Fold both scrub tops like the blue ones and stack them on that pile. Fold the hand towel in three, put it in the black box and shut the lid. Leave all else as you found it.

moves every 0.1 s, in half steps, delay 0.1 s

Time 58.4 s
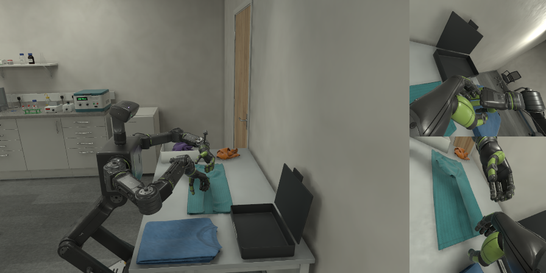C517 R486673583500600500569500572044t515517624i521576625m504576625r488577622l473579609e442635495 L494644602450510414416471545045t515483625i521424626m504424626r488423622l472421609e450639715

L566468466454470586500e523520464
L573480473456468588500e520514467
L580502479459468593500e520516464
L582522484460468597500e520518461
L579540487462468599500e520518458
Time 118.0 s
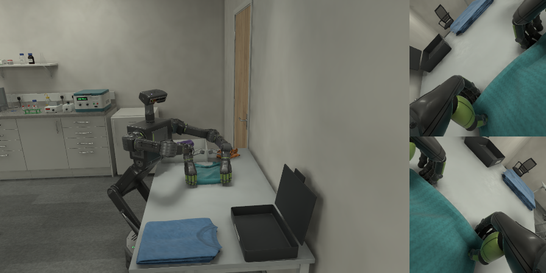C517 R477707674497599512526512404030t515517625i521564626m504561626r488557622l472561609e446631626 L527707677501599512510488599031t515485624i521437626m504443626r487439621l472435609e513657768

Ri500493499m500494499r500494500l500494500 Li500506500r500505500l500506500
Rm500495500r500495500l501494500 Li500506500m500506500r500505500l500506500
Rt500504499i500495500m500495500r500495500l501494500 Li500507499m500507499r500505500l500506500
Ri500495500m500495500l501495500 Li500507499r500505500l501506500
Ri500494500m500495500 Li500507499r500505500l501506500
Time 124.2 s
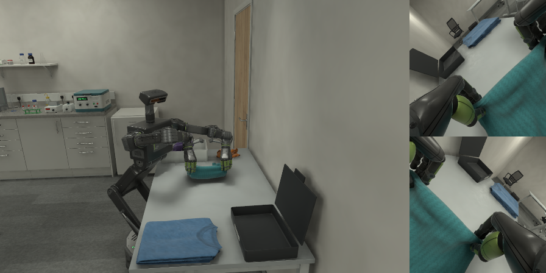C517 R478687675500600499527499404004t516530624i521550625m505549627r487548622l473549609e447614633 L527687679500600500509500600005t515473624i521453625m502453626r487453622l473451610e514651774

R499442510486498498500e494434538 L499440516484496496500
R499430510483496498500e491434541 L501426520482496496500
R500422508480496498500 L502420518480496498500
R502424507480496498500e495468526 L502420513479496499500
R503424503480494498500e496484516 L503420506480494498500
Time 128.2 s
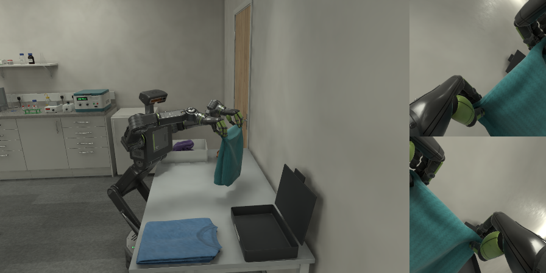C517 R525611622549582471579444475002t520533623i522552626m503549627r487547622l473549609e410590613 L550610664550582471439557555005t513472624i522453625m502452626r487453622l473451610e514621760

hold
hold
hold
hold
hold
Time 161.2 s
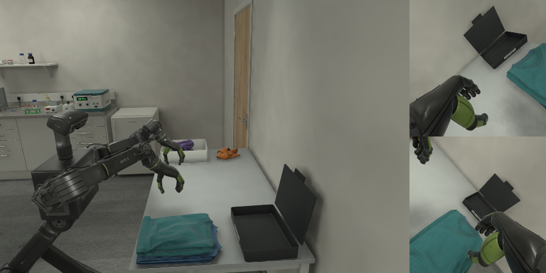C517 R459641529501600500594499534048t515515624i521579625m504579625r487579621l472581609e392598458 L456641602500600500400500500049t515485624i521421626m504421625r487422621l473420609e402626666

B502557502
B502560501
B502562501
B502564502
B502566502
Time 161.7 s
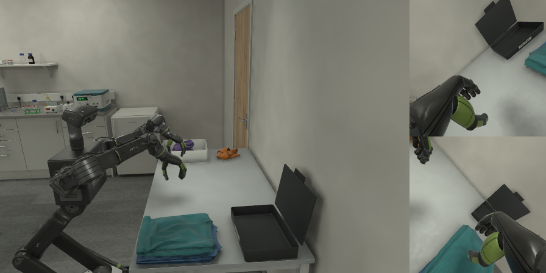C517 R460641561501600500594499534048t515515624i521579625m504579625r487579621l472581609e393598489 L456641634500600500400500500049t515485624i521421626m504421625r487422621l473420609e402626697

B502568501
B502569501
B502570502
B503571502
B503571502
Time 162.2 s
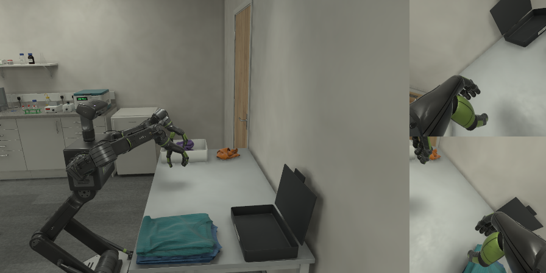C517 R460641599501600500594499535048t515515624i521579625m504579625r487579621l472581609e394598527 L457641672500600500400500499049t515485624i521421626m504421625r487422621l473420609e402626734

B502571502
B502572502
B502571501
B502571501
B502569502
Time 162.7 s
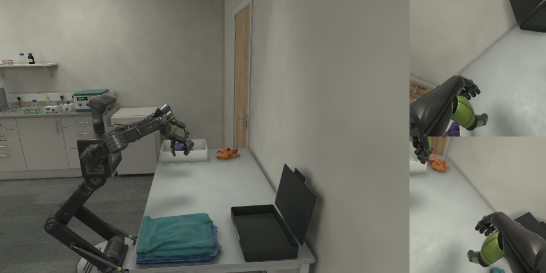C517 R461641638501600500593499536048t515515624i521579625m504579625r487579621l472581609e395598566 L457641711500600500400500498049t515485624i521421626m504421625r487422621l473420609e402626773

B503568502
B503566502
B502565501
B502562501
B502560501
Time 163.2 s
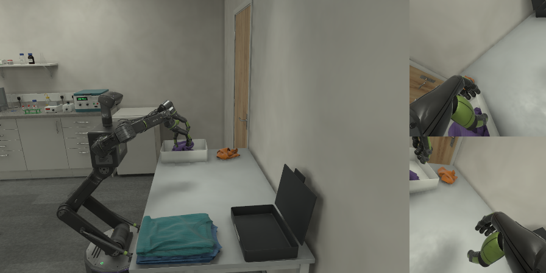C517 R462641672501600500593500536048t515515624i521579625m504579625r487579621l472581609e396598603 L457641745500600500400500498049t515485624i521421626m504421625r487422621l473420609e401626810

B502557502
B502555502
B502551501
B501548501
B501545501
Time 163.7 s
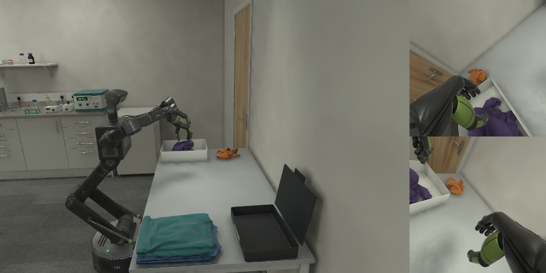C517 R461641704501600500593499537048t515515624i521579625m504579625r487579621l472581609e396598633 L456641777500600500400500497049t515485624i521421626m504421625r487422621l473420609e401626841

B501541501
B501537501
B501533501
B501529500
B501525500
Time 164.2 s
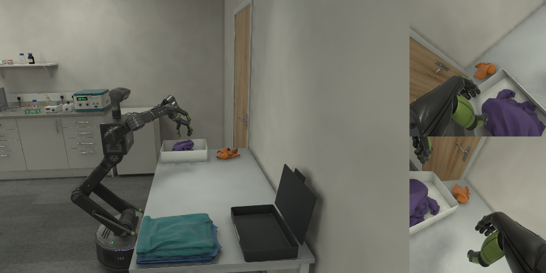C517 R461641729501600500593499537048t515515624i521579625m504579625r487579621l472581609e396598655 L456641802500600500400500497049t515485624i521421626m504421625r487422621l473420609e400626863

B501521501
R497498497 B501516501
B500511500
B500507500
hold
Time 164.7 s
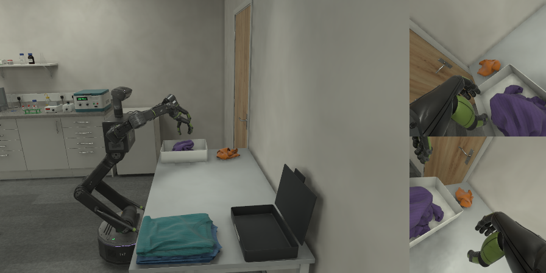C517 R461641740501600500593500537048t515515624i521579625m504579625r487579621l472581609e396598666 L456641813500600500400500497049t515485624i521421626m504421625r487422621l473420609e400626873

hold
L501500496t500499500i500502500m500501500r500501500l500501500
R500498497 L510506487500502500500t500496500
R501498496500498500500 L522514474500506500500t501489499i500506499m500503500
R505498489500496500500 L537526458500508500500t500496500i500503500m500501500r500501500l500501500
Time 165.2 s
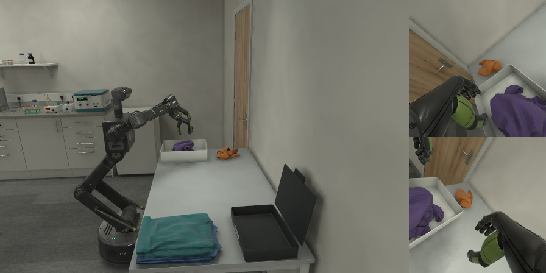C517 R461641740501600500593499537048t515515624i521579625m504579625r487579621l472581609e396598666 L457641812500600500400500497047t515484624i521423626m504422625r487422621l473420609e401626873

R509498481500496500500 L547538445500510500500t500502500i501500500m500501500
R511498474500494500500 L549546439500512500500
R512498470500494500500 L547550442500512500500i500498500
R515496464500494500500 L542556449500512497500
R516498460500494500500 L536562454500514497500
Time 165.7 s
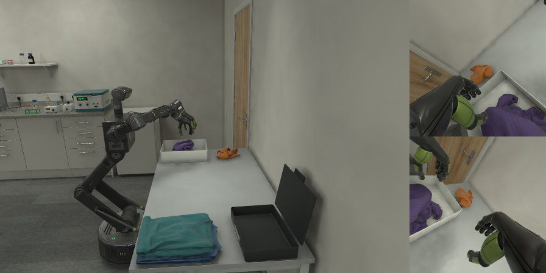C517 R464641734500600500591500541048t515515624i521579625m504579625r487579621l472581609e396601664 L469652798499600500400499507044t515482624i521424625m504423625r487423621l472421609e409631862

R517498456500494500500 L527570457499514499500
R518498451500494500500 L520576461499512499500e509536479
R521498446500494500500 L513582469499512499500e504536487
R522498441500494500500 L509582473499512499500
R522496441500492500500e493512487 L505584483500508500500
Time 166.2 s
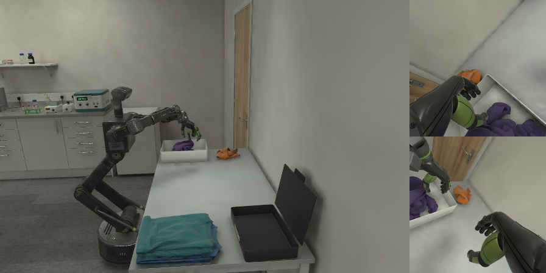C517 R469641723500600500589500546048t515515624i521579625m504579625r487579621l472581609e394606659 L476670787499600500402499518045t515483624i521424625m504423625r487423621l472421609e412640855

R520498444500492500500 L501584490500504500500
R514498459 L500570497
R508498471500496500500 L500550500
L499522501
R499496499
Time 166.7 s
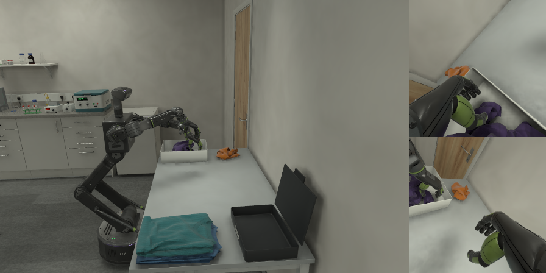C517 R475641708500600501586500552048t515515624i521579625m504579625r487579621l472581609e392609656 L478692783499600500403499523045t515483624i521424625m504423625r487423621l472421609e411651854

L496498502
hold
L499498501
hold
hold
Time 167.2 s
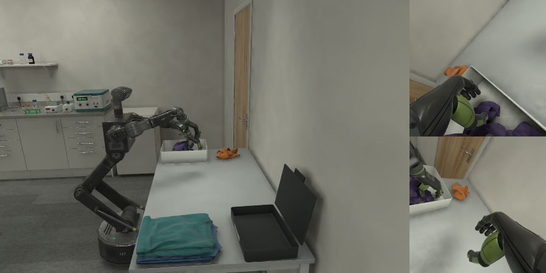C517 R475641708500600501585500552048t515515624i521579625m504579625r487579621l472581609e392609656 L478693783499600500403499523045t515483624i521424625m504423625r487423621l472421609e411651854

R499496504
hold
hold
hold
L497504503
L496510504500500497500
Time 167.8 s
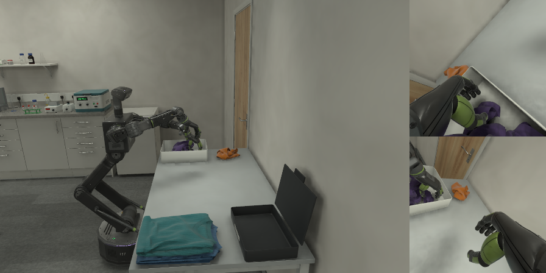C517 R475641708500600501585500552048t515515624i521579625m504579625r487579621l472581609e392609656 L478693783499600500403499523045t515483624i521424625m504423625r487423621l472421609e411651853

L496518504
L496524504500502497500
L494526503
L497526503497500497500
L499524501
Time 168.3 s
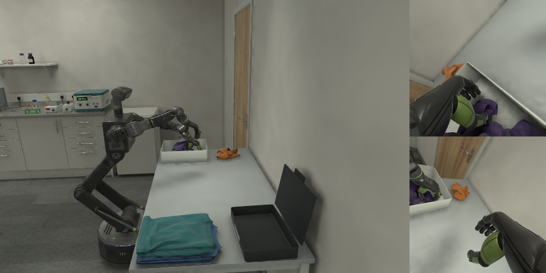C517 R475641708500600501585500552048t515515624i521579625m504579625r487579621l472581609e392609656 L477699784501600500403501524045t515483624i521424625m504423625r487423621l472421609e410654854

L497524503
L497518503
L497514503
hold
hold
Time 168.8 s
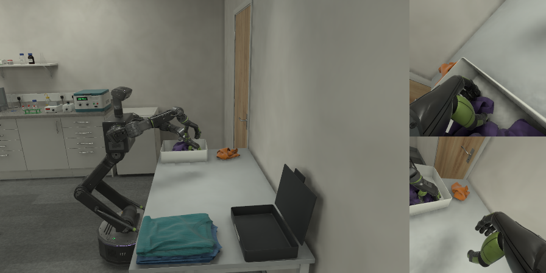C517 R475641708500600501585500552048t515515624i521579625m504579625r487579621l472581609e392609656 L477705784502600499403502523045t515483624i521424625m504423625r487423621l472421609e409658855

hold
hold
hold
L499496504
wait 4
L499500501
L499502501
hold
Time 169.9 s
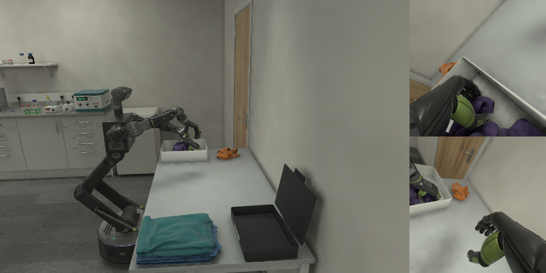C517 R475641708500600501585500552048t515515624i521579625m504579625r487579621l472581609e392609656 L477705784502600499403502523045t515483624i521424625m504423625r487423621l472421609e409658855

L497502503
L497504503
L499504501
L499502501
L497502500
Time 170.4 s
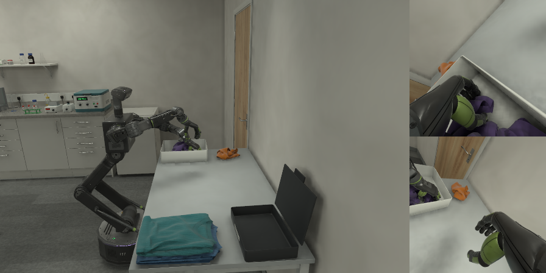C517 R475641708500600501585500552048t515515624i521579625m504579625r487579621l472581609e392609656 L477706785502600499403502523045t515483624i521424625m504423625r487423621l472421609e408659855

hold
L497500500
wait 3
Lt500495500i500505500m500505500r500505500l500504500
L497500503
L497502503i500505500m500505500r500505500l500505500
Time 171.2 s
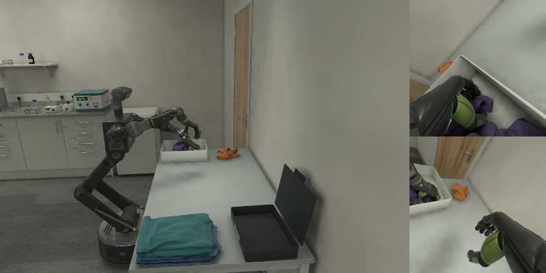C517 R475641708500600501585500552048t515515624i521579625m504579625r487579621l472581609e392609656 L477707784502600499403502523043t515482624i521424625m504424625r487424621l472422609e408659855

L499502501t500496500i500505500m500505500r500505500l500505500
L499504501i500505500m500505500r500505500l500505500
R497498503 Lt500496500i500505500m500505500r500505500l500505500
Lt500495500i500505500m500505500r500505500l500505500
Li500505500m500505500r500505500l500505500
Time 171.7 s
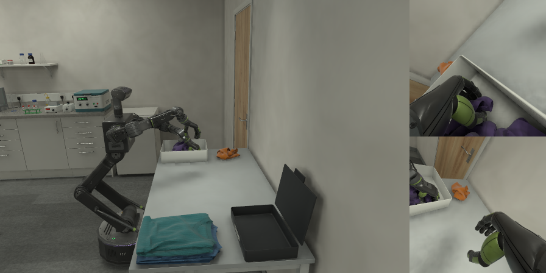C517 R475641708500600501585500552048t515515624i521579625m504579625r487579621l472581609e392609656 L477707784502600499403502523031t515479624i521433625m504433625r487432621l472430609e408659855

L500504503501500499500t500494500i500505500m500505500r500505500l500505500
Lt500494500i500506500m500505500r500505500l500506500
Lt500493500i500506500m500505500r500505500l500506500
L497504503t500493500i500506500m500505500r500505500l500506500
Lt500492500i500506500m500505500r500505500l500506500
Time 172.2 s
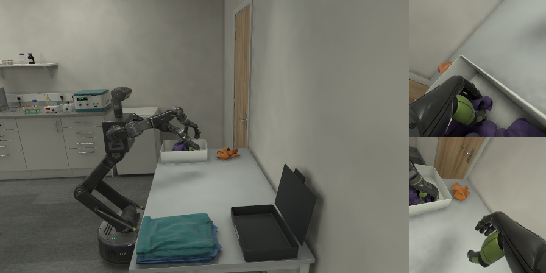C517 R475641708500600501585500552048t515515624i521579625m504579625r487579621l472581609e392609656 L477707784502600499403502524020t515475625i521441626m504440625r487439622l472438609e409659854

L499502501t500492499i500506500m500505500r500505500l500506500
Lt500491499i500506499m500505500r500505500l501506500
Lt500491499i500507499m500505500r500505500l501506500
L497502503m500505500r500505500l501506500
Lt501493500i500505499m500506500r500505500
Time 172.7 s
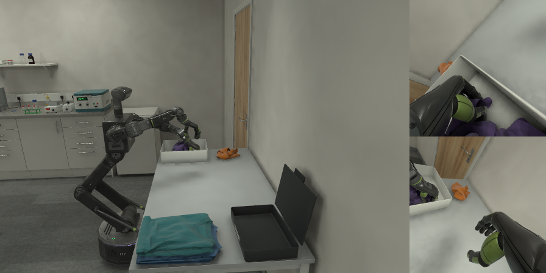C517 R475641708500600501585500552048t515515624i521579625m504579625r487579621l472581609e392609656 L477707784502600500403502524004t514467625i521448626m504447626r487447622l472447610e409659854

Lt501494499i500503499m500502499r500505500
Lt501489497i499507498m500503498
Lt502481494i499511496m500506497
Lt503469487i498517492m501510495
Lt506457478i497524488m501513493
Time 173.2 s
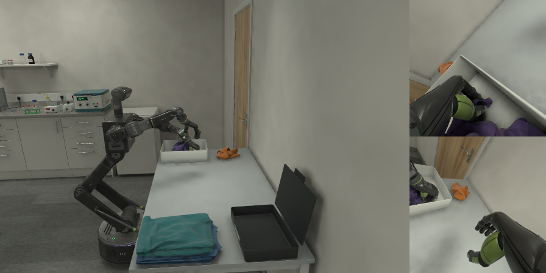C517 R475641708500600501585500552048t515515624i521579625m504579625r487579621l472581609e392609656 L477707784502600500403502524002t515466626i521449626m504449626r487453622l473451610e409659855

Lt506457477
hold
hold
L497486500
L496468502499500499500
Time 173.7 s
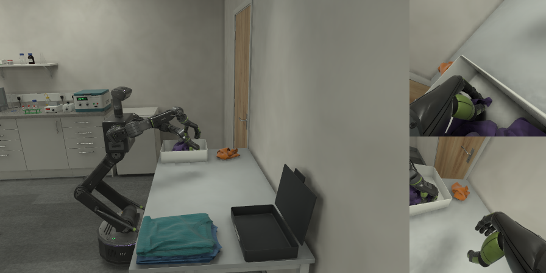C517 R475641708500600501585500552048t515515624i521579625m504579625r487579621l472581609e392609656 L477707784502600500403502524000t516464625i522448626m509450626r487453622l473451610e408659855

L497446503497500494500
L496430504498500493500
L494422503498500493500
L493420502498500493500
L492420503497500492500e503464511
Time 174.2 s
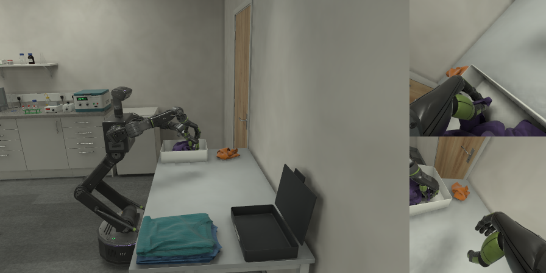C517 R475641708500600501585500552048t515515624i521579625m504579625r487579621l472581609e392609656 L477693785507600498403507524000t516464625i522448626m509449626r487453622l473451610e409654857

L490420507497500489500e500466514
L492424514497500486500e495470520
L493426519497500486500
L492424523497500486500
L489428523497500486500
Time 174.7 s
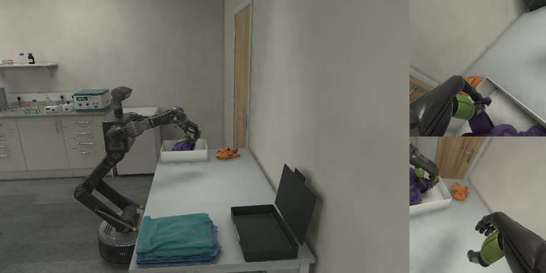C517 R475641708500600501585500552048t515515624i521579625m504579625r487579621l472581609e392609656 L476672787518598496404518523000t516464625i522448626m509449626r487453622l473451610e408646862

L486428523497500486500
L486428523497500486500
L489426520497500486500
L491428519497500486500e491470516
L491426516495500485500
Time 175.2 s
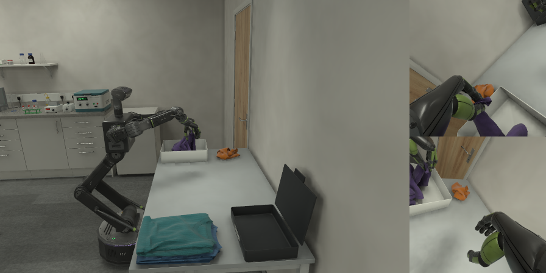C517 R475641708500600501585500552048t515515624i521579625m504579625r487579621l472581609e392609656 L473653792531595493408532522000t516464625i522448626m509449626r487453622l473451610e405640868

L491426516495500482500
L489426514494500480500
L492426514494500480500
L493426513497500480500
L495426511497500480500
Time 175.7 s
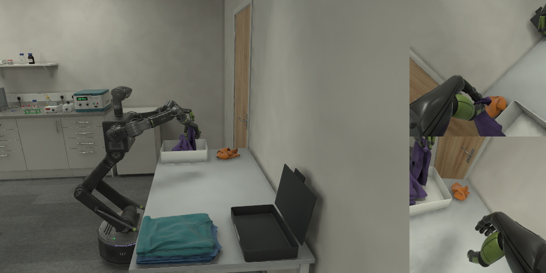C517 R475641708500600501585500552048t515515624i521579625m504579625r487579621l472581609e392609656 L472633796546588488414548520000t516464625i522448626m509449626r487453622l473451610e402634872

L495424511495500482500e492476509
L496426510495500482500
L496438507495500485500
L496454504497500489500
L496476502498500493500
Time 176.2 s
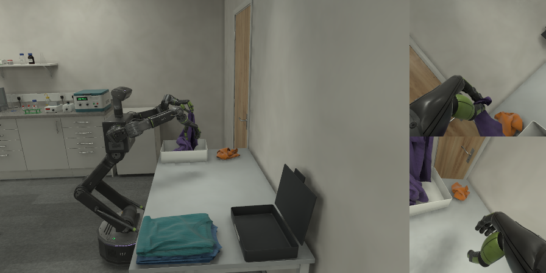C517 R475641708500600501585500552048t515515624i521579625m504579625r487579621l472581609e392609656 L472614798560579485424562518000t516464625i522448626m509449626r487453622l473451610e400628874

hold
hold
L499498501
hold
hold
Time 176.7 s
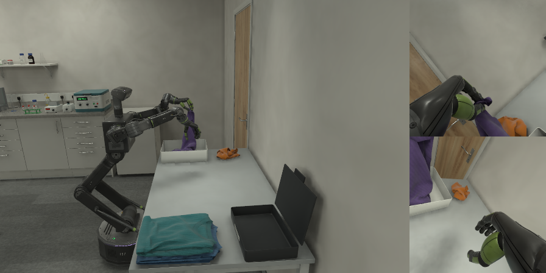C517 R475641708500600501585500552048t515515624i521579625m504579625r487579621l472581609e392609656 L472611798562577485425564518000t516464625i522448626m509449626r487453622l473451610e400628874

hold
hold
hold
hold
hold
